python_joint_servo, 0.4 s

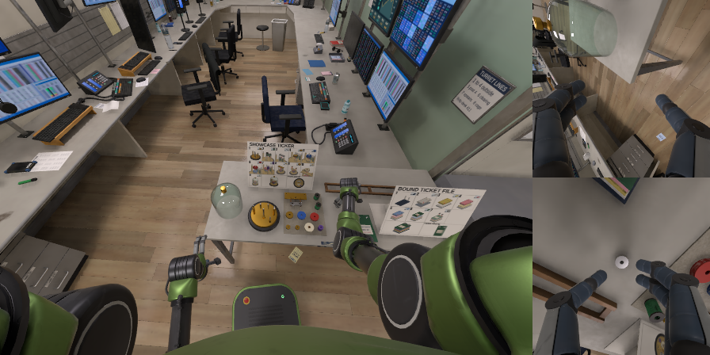R joints 26 21 57 -25 -47 -137, 560 -490 62, -3 4 -100, -54 84 5, 40, tips 0 -29 145, 12 29 146, -12 28 146. L joints 4 -38 129 0 -87 1, 326 242 176, 70 7 -71, -71 -6 -70, 98, tips 0 58 145, 12 -57 146, -12 -57 147. Torso joints 843. Base. Camera 105 -8 989, 58 -5 -81, -9 -100 0
right.servo_j([0.454, 0.370, 0.987, -0.440, -0.829, -2.386])
right.gripper.move(0.040)
right.move_thumb(0.000, -0.029, 0.145)
right.move_index(0.012, 0.029, 0.146)
right.move_middle(-0.012, 0.028, 0.146)
left.servo_j([0.078, -0.669, 2.257, -0.005, -1.510, 0.013])
left.gripper.move(0.098)
left.move_thumb(0.000, 0.058, 0.145)
left.move_index(0.012, -0.057, 0.146)
left.move_middle(-0.012, -0.057, 0.147)
torso.move(0.843)
base.move(0.000, 0.000, 0.000)

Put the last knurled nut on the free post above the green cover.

right.servo_j([0.455, 0.396, 0.878, -0.476, -0.754, -2.335])
right.move_thumb(0.000, -0.028, 0.145)
right.move_index(0.012, 0.029, 0.147)
left.gripper.move(0.099)
left.move_thumb(0.000, 0.059, 0.145)
left.move_index(0.012, -0.058, 0.146)
